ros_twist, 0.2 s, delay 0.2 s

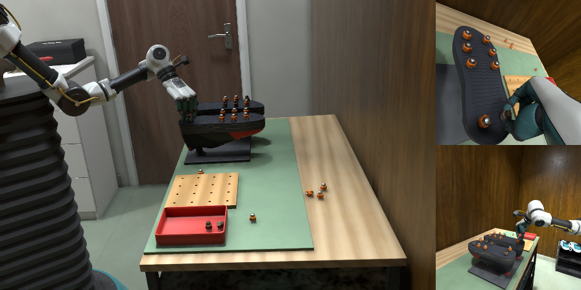R 534 -257 963, 0 0 -100, 25 -97 0, 3, tips 7 35 123, 17 59 125, 7 45 63, -10 43 56, -22 42 51. Base. Camera -49 -1542 1439, 43 82 -38, 86 -50 -9

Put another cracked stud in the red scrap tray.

twist: {linear: {x: 0.001, y: -0.001, z: 0.000}, angular: {x: 0.00, y: 0.01, z: 1.53}}
gripper: {position: 0.000}
thumb: {thumb_x: 0.003, thumb_y: -0.014, thumb_z: 0.010}
index: {index_x: -0.002, index_y: 0.019, index_z: 0.011}
middle: {middle_x: 0.000, middle_y: 0.000, middle_z: 0.000}
ring: {ring_x: 0.000, ring_y: 0.000, ring_z: 0.000}
little: {little_x: 0.000, little_y: 0.000, little_z: 0.000}
cmd_vel: {linear: {x: 0.000, y: 0.000}, angular: {z: 0.00}}
